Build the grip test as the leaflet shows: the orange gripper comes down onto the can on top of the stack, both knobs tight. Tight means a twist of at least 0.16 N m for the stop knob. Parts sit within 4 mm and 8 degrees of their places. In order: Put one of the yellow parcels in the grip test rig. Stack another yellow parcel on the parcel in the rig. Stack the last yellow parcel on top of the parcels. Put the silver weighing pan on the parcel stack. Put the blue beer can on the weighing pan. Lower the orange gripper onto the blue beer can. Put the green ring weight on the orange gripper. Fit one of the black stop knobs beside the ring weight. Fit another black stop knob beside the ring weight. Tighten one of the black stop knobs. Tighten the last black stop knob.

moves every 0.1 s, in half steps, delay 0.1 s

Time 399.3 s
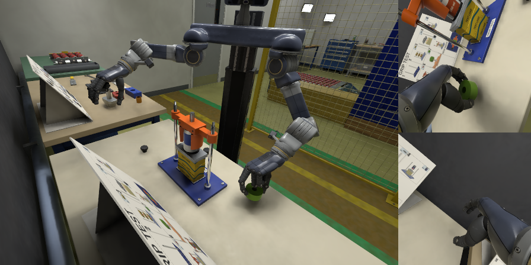C531 R420570408479594474439467428071t515503625i524590625m507590625r490541566l479539560e424539517 L551615355495595468599509513048t516485625i523422626m506422625r491459557l479459552e625599425

L484402521t502466491i499516497m500516495r499499499l500499499e513460449
L478404526500502500500e505458448
L471408532t501468491r499499499l500499499e497458448
L466410537500502500500t501468492i498515497r500498499e490456447
L460414540500504500500t501469492m500515495e486452444
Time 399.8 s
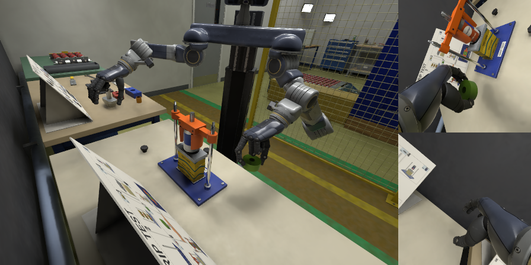C531 R420570408479594474439467428071t515503625i524590625m507590625r490541566l479539560e423539517 L544590362495595468599509512048t515485625i524422626m506422625r490458556l478458551e625588411

L457418540500504500500e477450443
L453422541500504500500e469446443
L446424540500506502500e461442444
L440426537500506502500e452440446
L433432535500506500500e440440450
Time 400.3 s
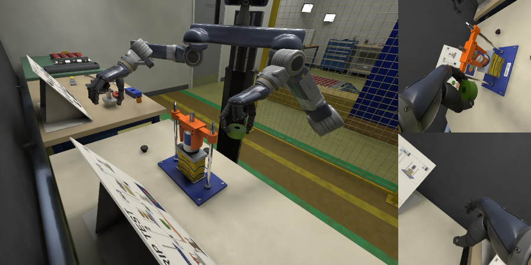C531 R420570408479594474439467428071t515503625i524590625m507590625r490541566l479539560e423539517 L529569373493595469599509507048t515485625i523422625m506422625r490457556l478458551e616573396

L428440531500506500500t501468491e435440457
L422448528500506500500e428444464
L415456526500506500500e428452472
L416470521498506502500e426460483
L424484518498504502500e437474491
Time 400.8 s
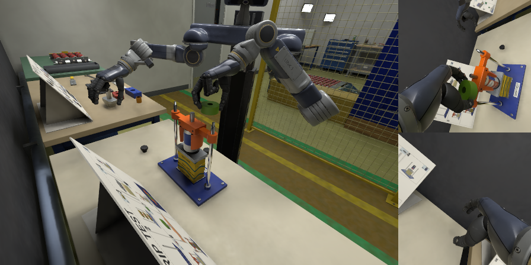C531 R419570408479594474439467428071t515503625i524590625m507590625r490541566l479539560e424539517 L504557381492595469600509501048t515485624i524422625m506422625r490457556l478458551e596558387

L443500512t502467491i499516497m500517495
L467510508
L489508504
L501502504
L503498504500502500500
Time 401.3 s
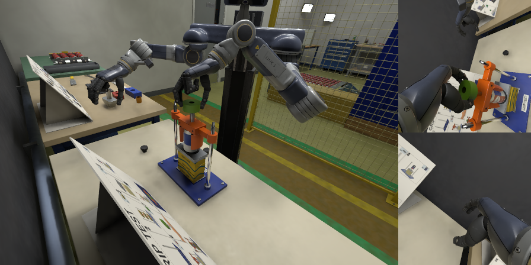C531 R419570408479594474439467428071t515503625i524590625m507590625r490541566l479539560e424539517 L497559382492595469600509500048t515485624i524422625m506422625r490457556l478458551e589557387

hold
hold
L504496501
L506500501t502468492i498515497m500516495
L508504501502500502500
L508506501
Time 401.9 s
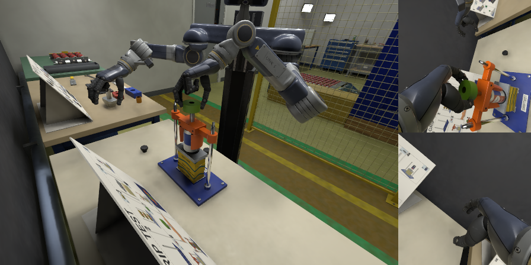C531 R419570408479594474439467428071t515503625i524590625m507590625r490541566l479539560e424539517 L498559382492595469600509500048t515485624i524422625m507422625r490457556l478458551e590558387

L506506501
L504506501500498500500
L502506502
L503506504
L504508501
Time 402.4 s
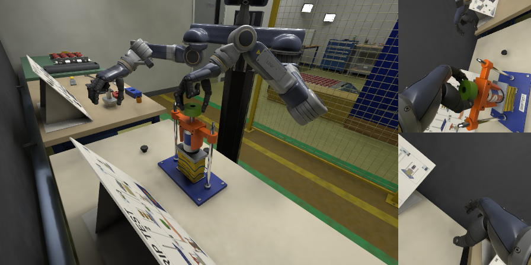C531 R419570408479594474439467428071t515503625i524590625m507590625r490541566l479539560e424539517 L498562382492595470600509500048t515485624i524423625m507422625r490457556l478458551e591560387

L504508501
L502506502
L502506502
L502506502
L503506504
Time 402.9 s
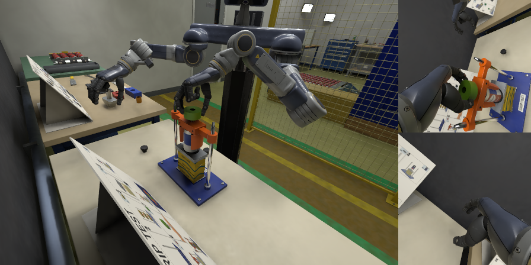C531 R419570408479594474439467428071t515503625i524590625m507590625r490541566l479539560e424539517 L498565382492595470600509501048t515485624i524423625m507422625r490457556l478458551e591562388

L503508504
L504508501
L504506501
L502506502
L502506502
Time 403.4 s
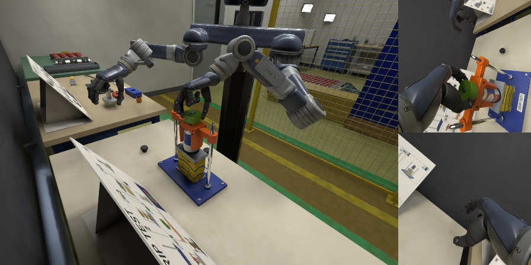C531 R419570408479594474439467428071t515503625i524590625m507590625r490541566l479539560e424539517 L498568382492595470600509501048t515485624i524423625m507422625r490457556l478458551e592564389

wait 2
L502502502t502475495i498512498m499512497
Lt501491499i499504499m500504499
Lt500501500i500499500m500499500
L502500502t500502500i500498500m501498500
Lt500503500i500497500m500497500
Lt500504500i500496500m500496500
